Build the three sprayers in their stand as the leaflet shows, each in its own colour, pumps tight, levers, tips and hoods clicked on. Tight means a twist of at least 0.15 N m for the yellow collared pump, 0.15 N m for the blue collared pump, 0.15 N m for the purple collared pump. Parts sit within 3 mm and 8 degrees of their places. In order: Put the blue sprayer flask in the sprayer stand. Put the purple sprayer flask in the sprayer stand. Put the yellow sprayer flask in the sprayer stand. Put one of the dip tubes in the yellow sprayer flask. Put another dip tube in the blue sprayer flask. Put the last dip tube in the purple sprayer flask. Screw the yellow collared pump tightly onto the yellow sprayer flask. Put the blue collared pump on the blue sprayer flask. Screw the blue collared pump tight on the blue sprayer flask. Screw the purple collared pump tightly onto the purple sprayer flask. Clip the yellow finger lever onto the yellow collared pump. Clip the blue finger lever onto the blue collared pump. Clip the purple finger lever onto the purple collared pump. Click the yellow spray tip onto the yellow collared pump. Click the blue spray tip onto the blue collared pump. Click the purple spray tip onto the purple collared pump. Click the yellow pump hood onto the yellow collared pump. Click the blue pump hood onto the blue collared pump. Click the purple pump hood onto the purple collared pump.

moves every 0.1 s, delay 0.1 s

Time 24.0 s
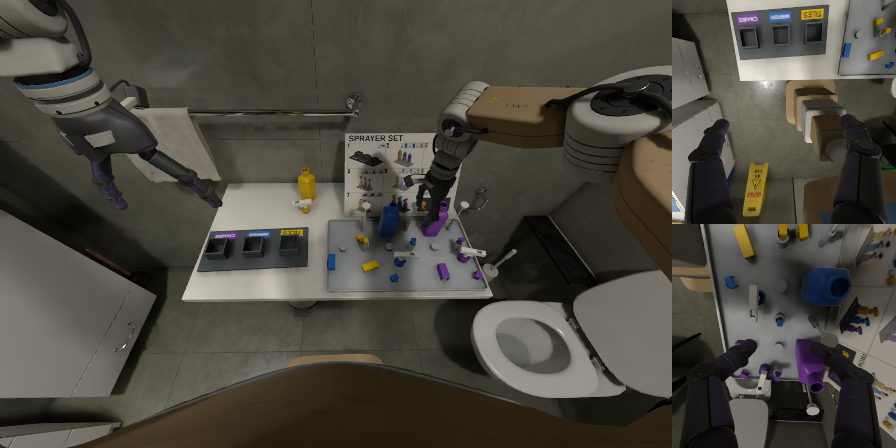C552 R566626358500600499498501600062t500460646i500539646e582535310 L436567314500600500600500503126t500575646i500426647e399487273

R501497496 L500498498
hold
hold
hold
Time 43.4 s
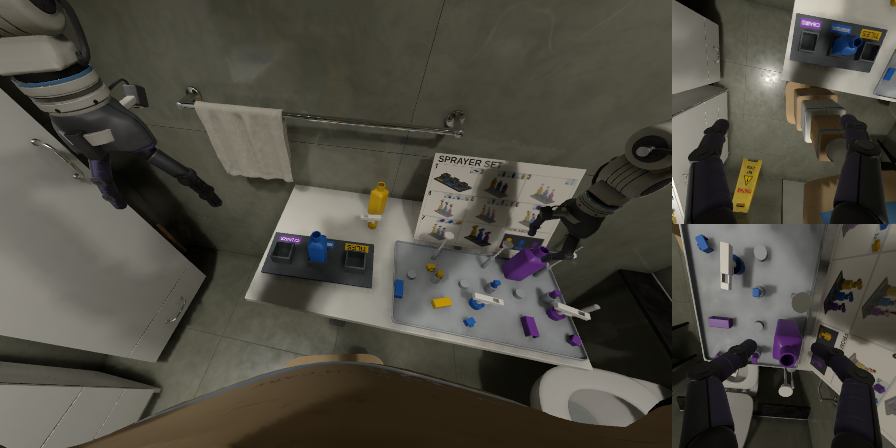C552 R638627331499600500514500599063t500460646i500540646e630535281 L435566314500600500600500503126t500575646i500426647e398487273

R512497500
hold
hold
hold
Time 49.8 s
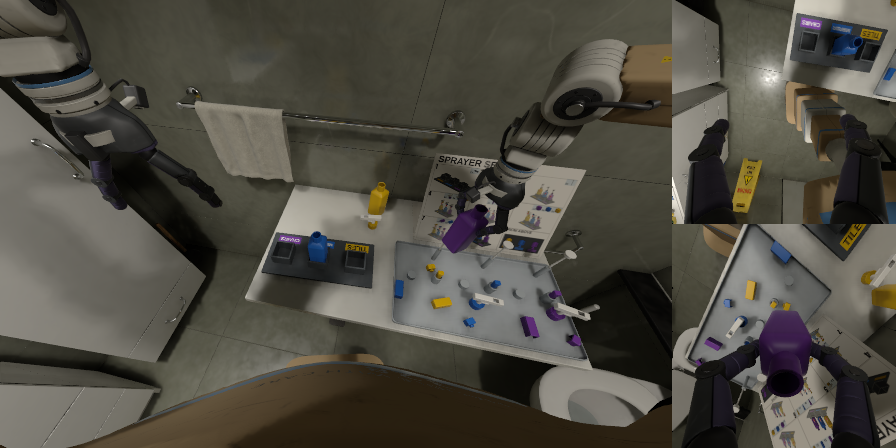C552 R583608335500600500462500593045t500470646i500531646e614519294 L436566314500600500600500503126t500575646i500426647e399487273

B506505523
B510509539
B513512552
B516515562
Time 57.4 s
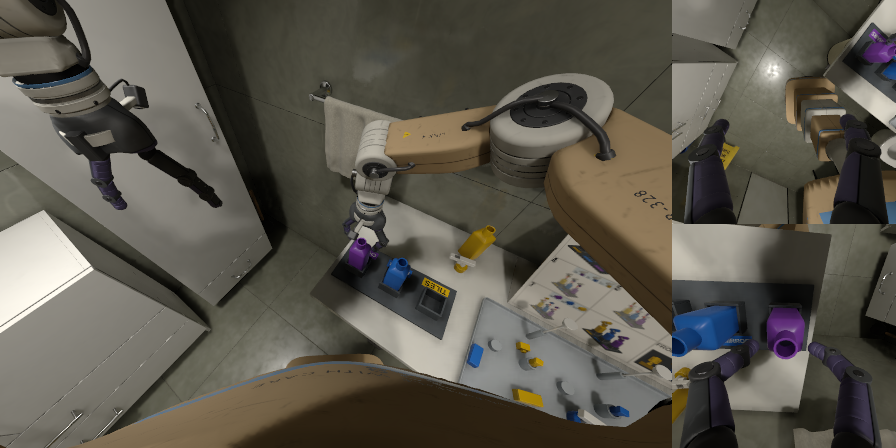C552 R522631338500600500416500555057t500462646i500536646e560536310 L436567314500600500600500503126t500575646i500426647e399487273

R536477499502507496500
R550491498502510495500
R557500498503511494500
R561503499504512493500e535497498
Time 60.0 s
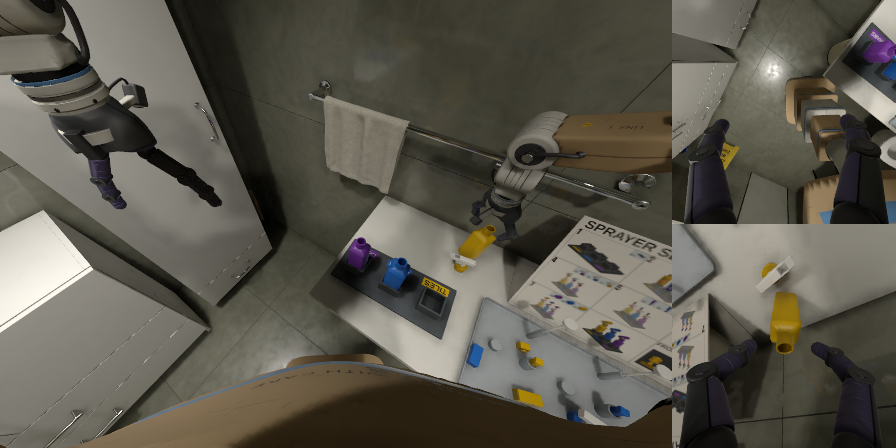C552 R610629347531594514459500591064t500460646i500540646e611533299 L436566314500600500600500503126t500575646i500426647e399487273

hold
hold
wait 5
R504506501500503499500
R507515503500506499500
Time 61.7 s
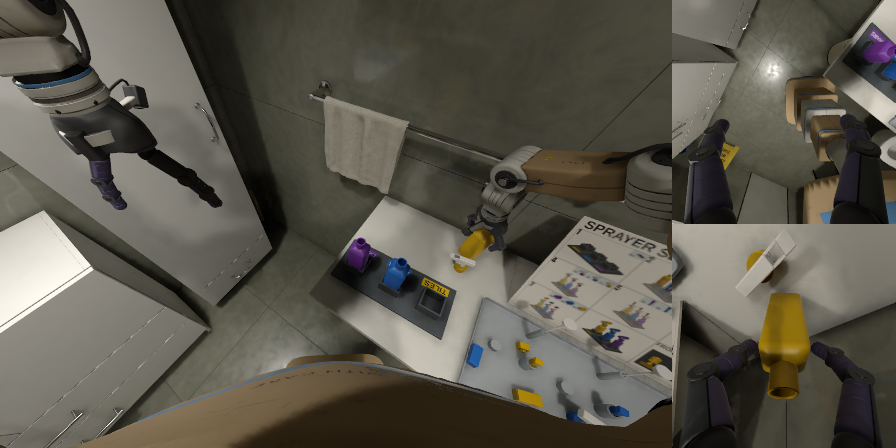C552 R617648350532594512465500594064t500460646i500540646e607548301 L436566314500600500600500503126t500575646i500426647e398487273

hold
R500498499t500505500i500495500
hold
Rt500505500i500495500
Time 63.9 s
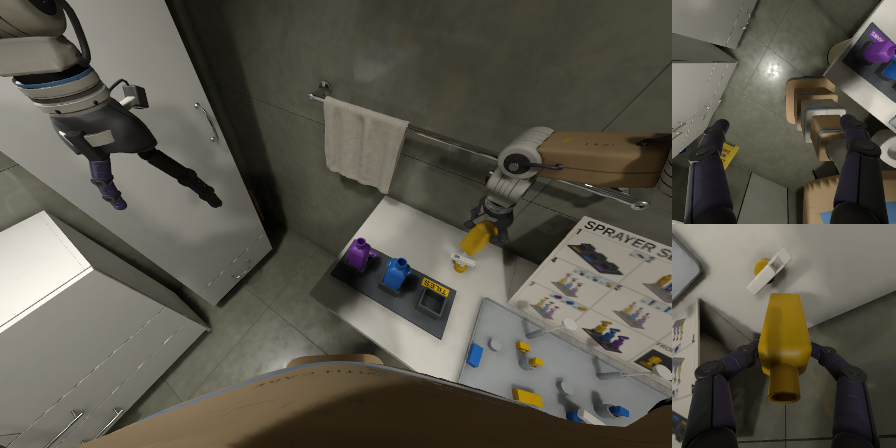C552 R612636349532594513464499593045t500470646i500531646e610541300 L436566314500600500600500503126t500575646i500426647e399487273

hold
R499498499
hold
R499497498
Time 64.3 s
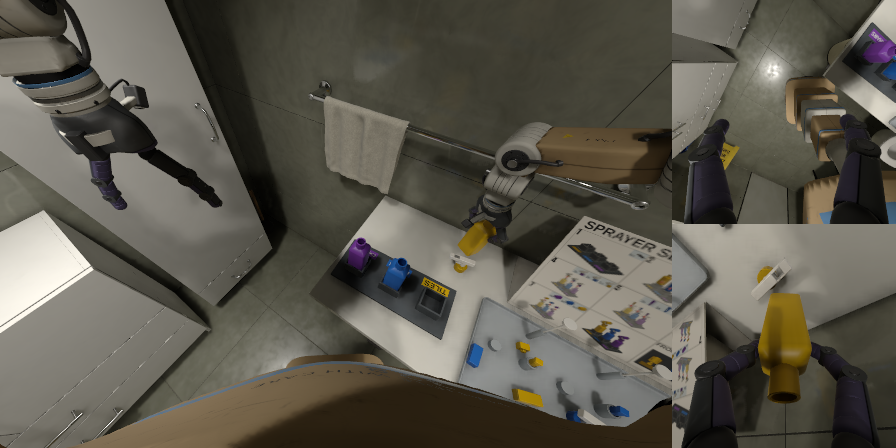C552 R610634348532594512464500593045t500470646i500531646e610540300 L436566314500600500600500503126t500575646i500426647e399487273

R496489497499499501500
R491481495498497502500
R480482489496491504500
R469489483493486507500
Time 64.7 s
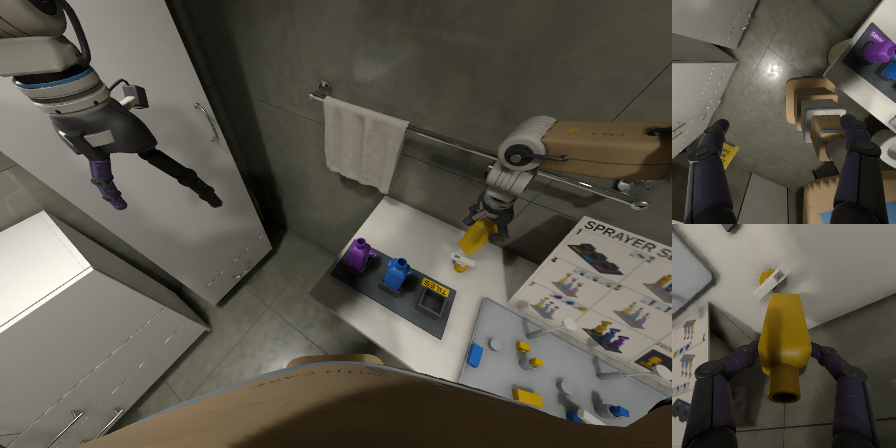C552 R608631347531595512462501593045t500470646i500531646e610538299 L436566314500600500600500503126t500575646i500426647e398487273

R458495477491482510500
R451498474490479512500
R452501474491479513500
R457503477493481512500
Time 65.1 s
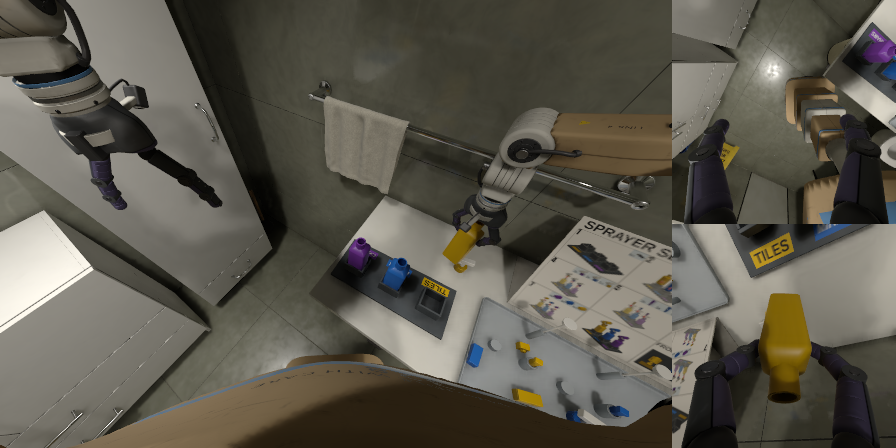C552 R591628339516599507440504580045t500470646i500531646e612536299 L436566314500600500600500503126t500575646i500426647e399487273

R467503482495485510500e497502501
R477502487496490507500e497500503
R488500493498495504500
hold
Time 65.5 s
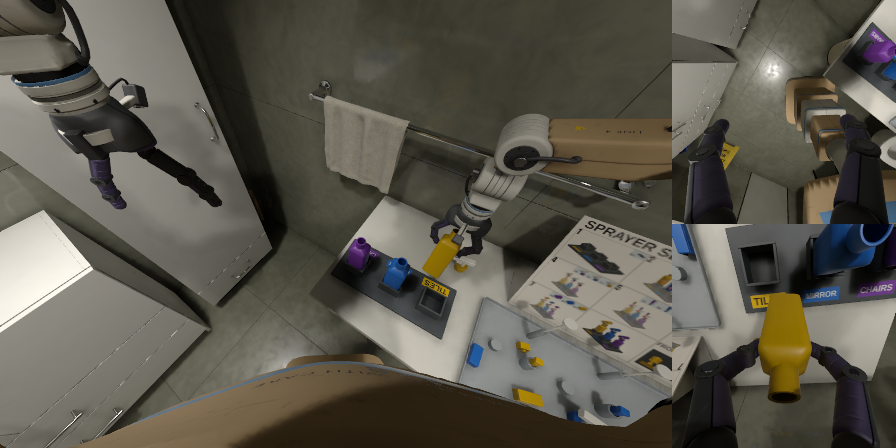C552 R577630331501600501424501565045t500470646i500531646e612536299 L436566314500600500600500503126t500575646i500426647e399487273

hold
R500499499
B500500499
B500502492
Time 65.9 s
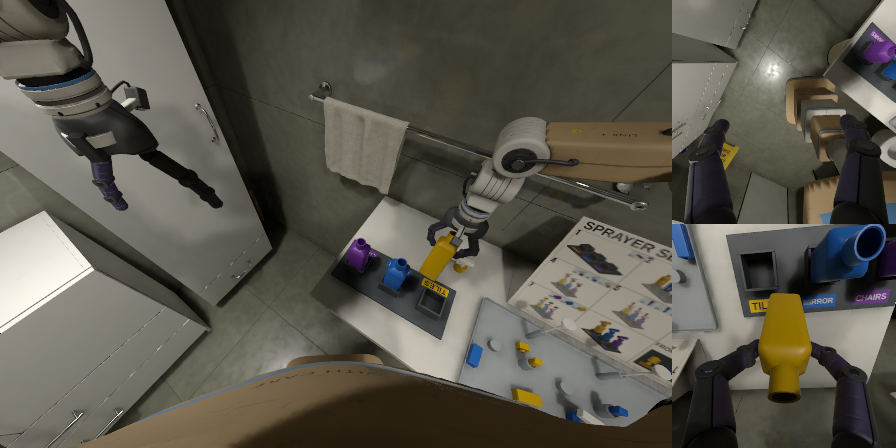C552 R575631331500600500423500563045t500470646i500531646e612537299 L436567314500600500600500503126t500575646i500426647e398487273

B499505477
B497507461
B496510448
B496512437
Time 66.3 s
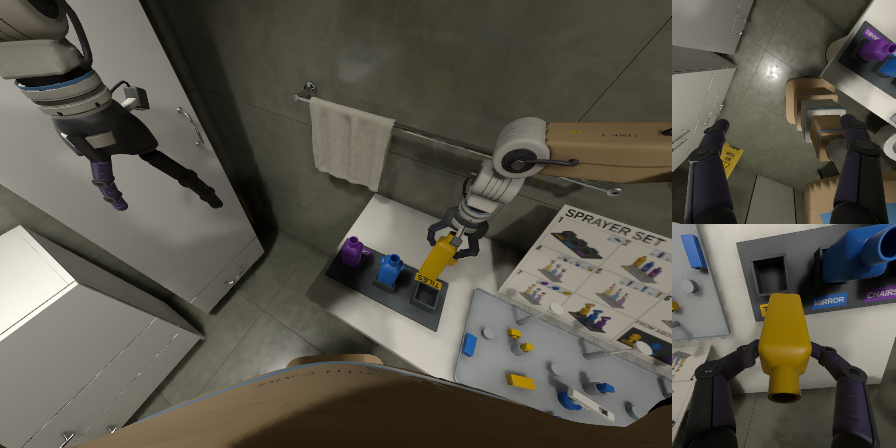C552 R576631330500600500423500563045t500470646i500531646e611537301 L436567314500600500600500503126t500575646i500426647e398487271

B496513430
B496513430
B496513433
B497512441
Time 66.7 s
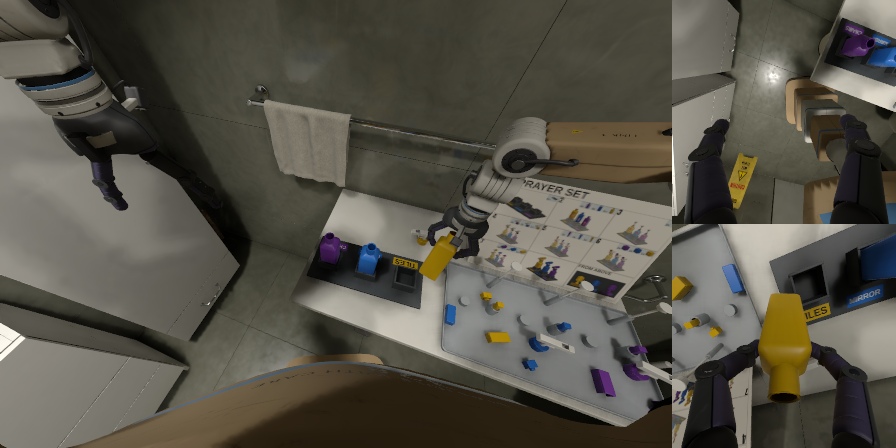C552 R575631331500600500423500563045t500470646i500531646e610537302 L436567314500600500600500503126t500575646i500426647e398487271

B497510452
B498507466
B499503483
hold
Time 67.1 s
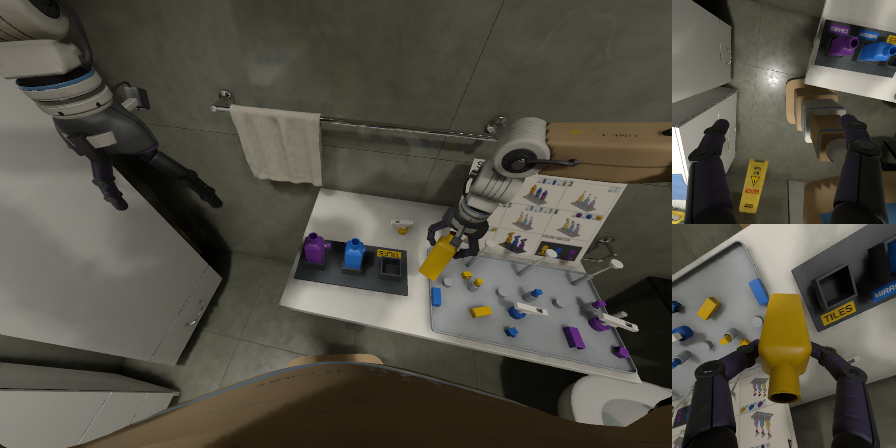C552 R576631331500600500423500563045t500470646i500531646e612537300 L436567314500600500600500503126t500575646i500426647e399487273

hold
hold
hold
R489498499503495499500 B500500500
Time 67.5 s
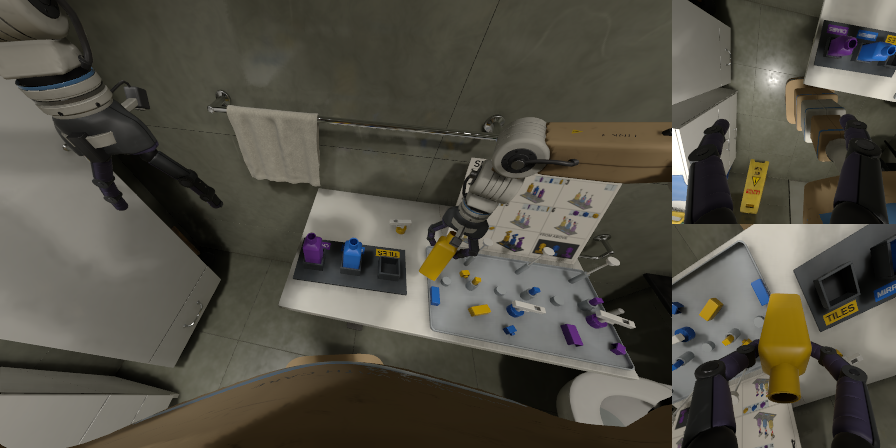C552 R575631331500600500423500563045t500470646i500531646e611537299 L436567314500600500600500503126t500575646i500426647e398487273

R477498500507489498500
R464498501511483497500
R454498502514478496500
R450499502516476494500
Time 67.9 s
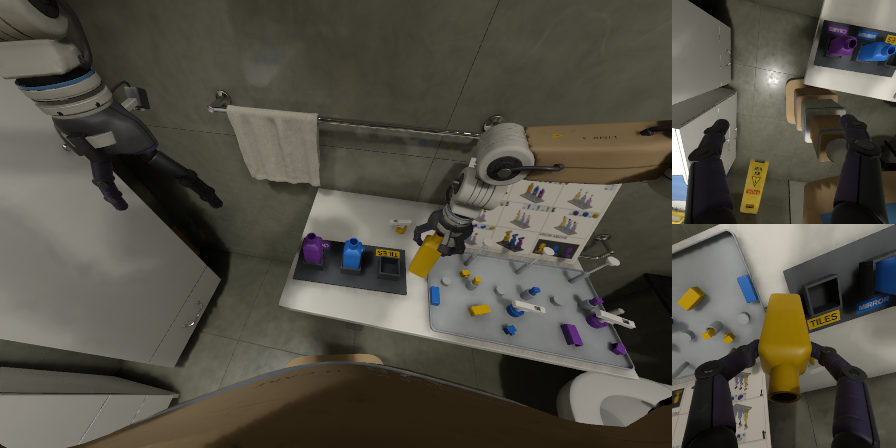C552 R564631332502599512412496547045t500470646i500531646e607537302 L436567314500600500600500503126t500575646i500426647e398487273

R453501501515478493500
R464503500511483494500e461502512
R475504500508488496500
R488501500504494498500
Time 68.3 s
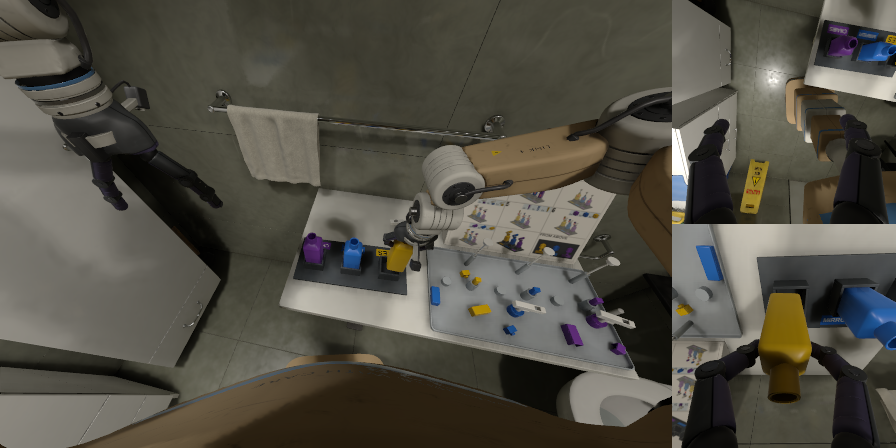C552 R547632334505595531402499520045t500470646i500531646e591538308 L436567314500600500600500503126t500575646i500426647e399487273

R497500499
R501499499501500500500
hold
R500498498
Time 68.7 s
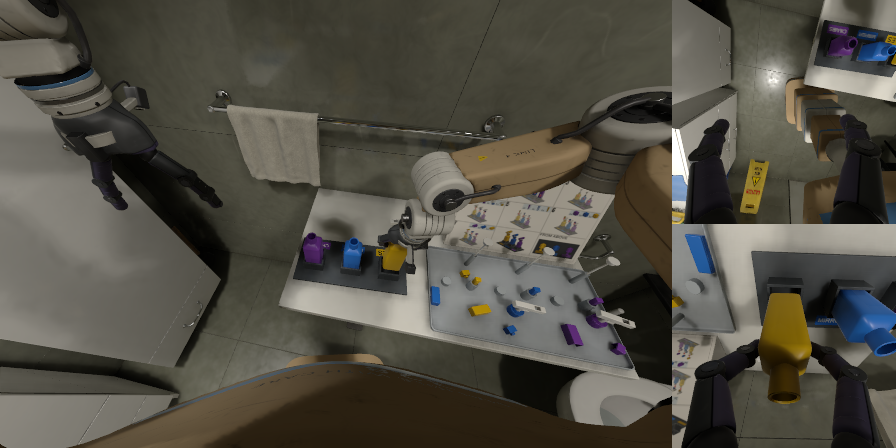C552 R545632334505594534401500516045t500470646i500531646e587539309 L436567314500600500600500503126t500575646i500426647e399487273

hold
R500499499
R501502499499500500500
R501506499498501500500
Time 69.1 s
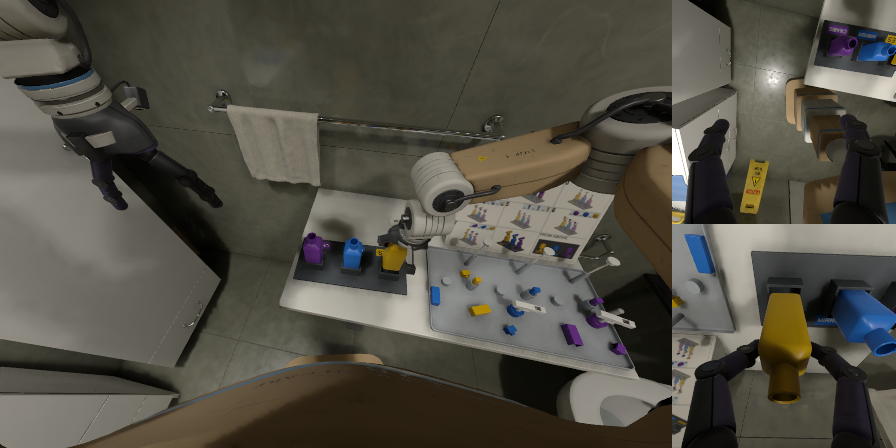C552 R545632334505594534401500516045t500470646i500531646e587539309 L436567314500600500600500503126t500575646i500426647e399487273

R501509499
R500511498
R500514498
R500517499
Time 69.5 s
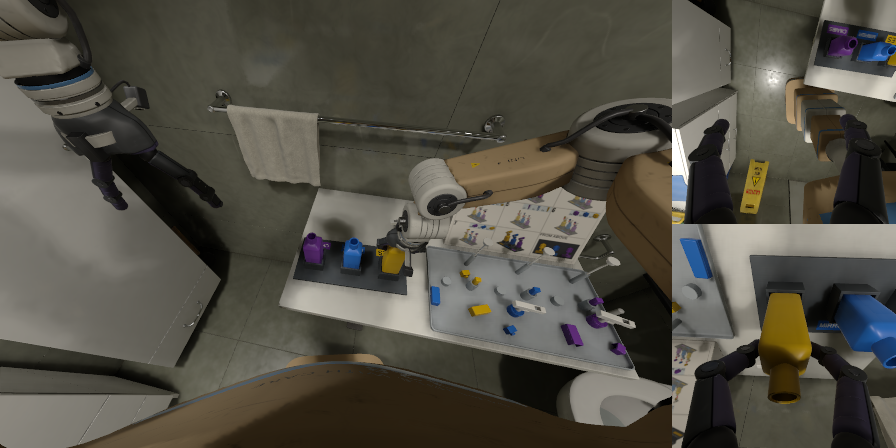C552 R545637334506595532401500517045t500470646i500531646e586542309 L436567314500600500600500503126t500575646i500426647e399487273

R501519499
R501518499
R501511498
hold
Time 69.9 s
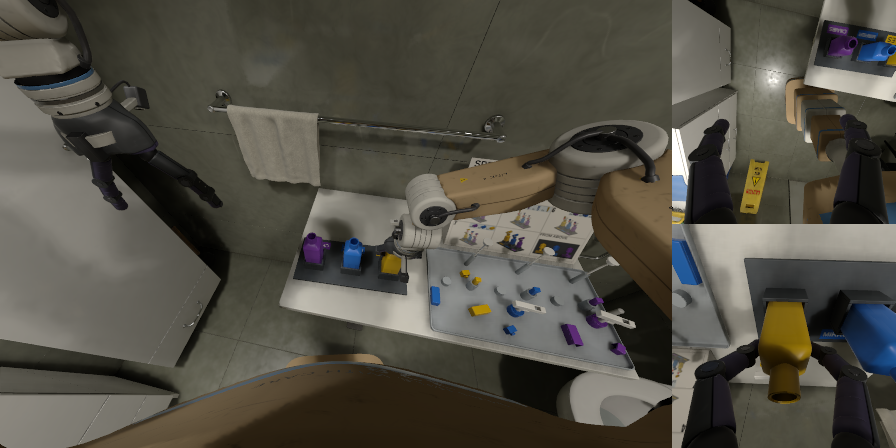C552 R545645334506595532401500517045t500470646i500531646e585548309 L436567314500600500600500503126t500575646i500426647e399487273

R501499499
hold
Rt500514497i500479495
Rt500505499i500493499
Rt500499500i500501500
Rt500497500i500503500
Rt500495500i500505500
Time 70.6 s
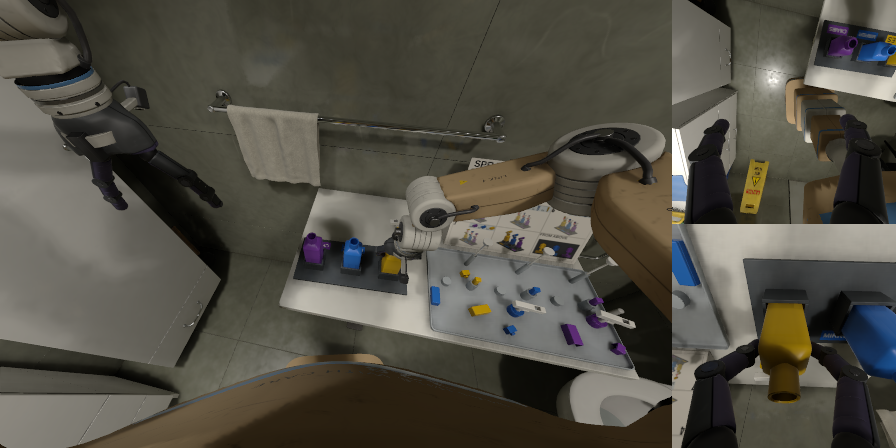C552 R545646334505595532401500517047t500468646i500532647e585548309 L436567314500600500600500503126t500575646i500426647e399487273

Rt500495500i500505500
Ri500503500
Ri500501500
R500497498
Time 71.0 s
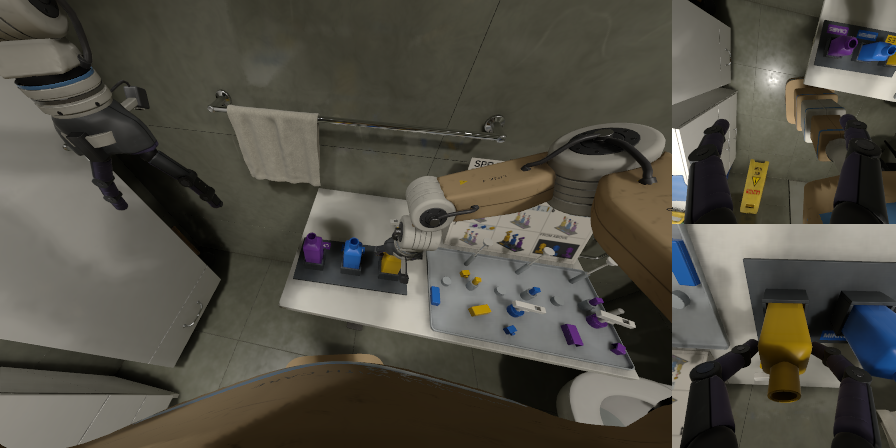C552 R545646334505595532401500517057t500463646i500537647e585549309 L436567314500600500600500503126t500575646i500426647e399487273

R500488498
R500477499
R500465500e501475501
R501459499e503470501
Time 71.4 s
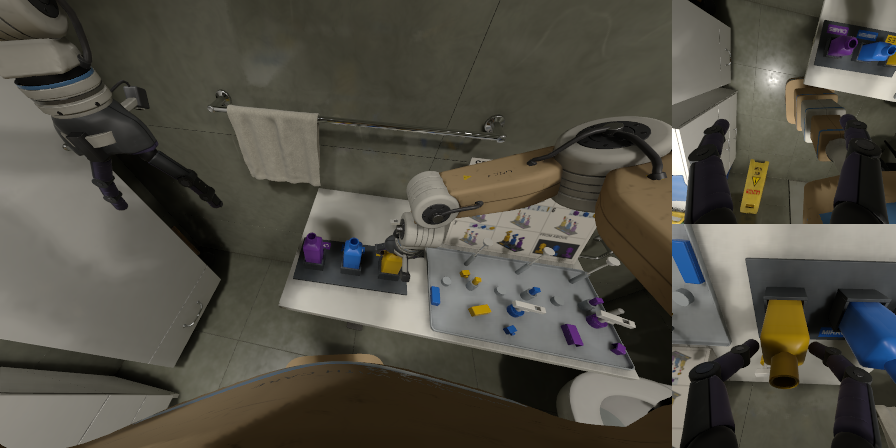C552 R545641334505594532401500517058t500463646i500537647e586546309 L436567314500600500600500503126t500575646i500426647e399487273

R507461499499503501500e509473499
R515470500498507502500t500505500i500495500e517477495
R529482503496513504500e529484491
R542494504495518506500t500505500i500495500e541496486
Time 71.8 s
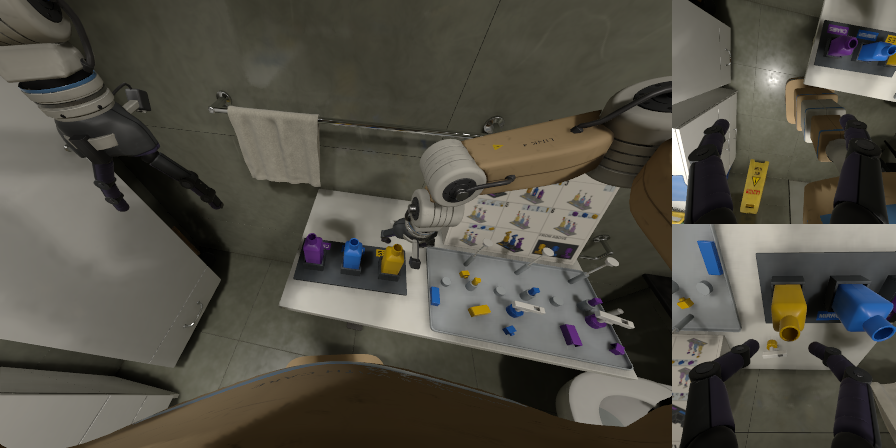C552 R548626334505595531402498522056t500463646i500536647e590534308 L436567314500600500600500503126t500575646i500426647e399487273

R554500505493523508500t500505500i500495500e547500481
R560503505492526508500t500501500i500499500
R562503506492527507500t500506499i500490498
R562504506493528506500t500502500i500497500
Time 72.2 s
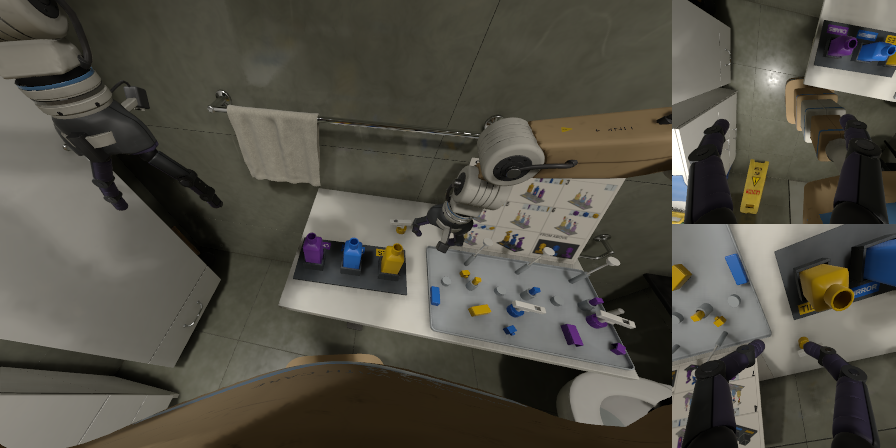C552 R569625336503598521415492552045t500469646i500531647e609533300 L436567314500600500600500503126t500575646i500426647e399487273

R562504506492528505500t500508499i500489498
R562503506492528504500t500499501i500502501
R556502505493525503500
R548502504494522502500
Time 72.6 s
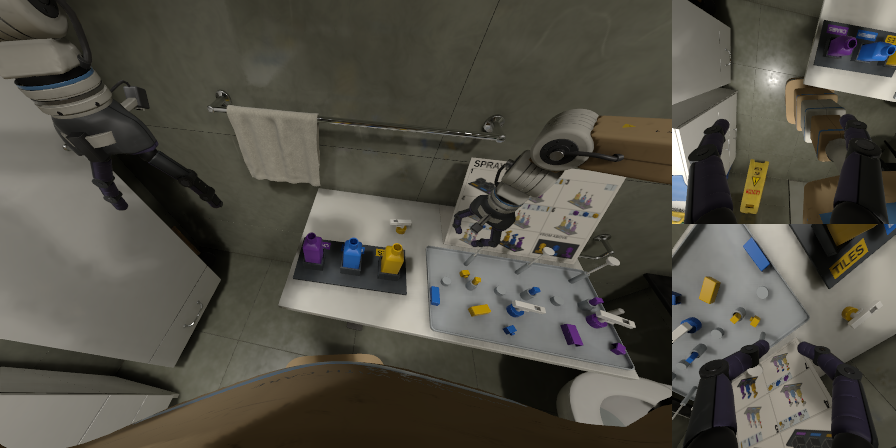C552 R595628339501600508443494582032t500475645i500523646e621536292 L436567314500600500600500503126t500575646i500426647e398487273

R536501503495517500500t500499500e497501505
R524500501496512499500e493500507
R512498501499506499500e495500504
hold
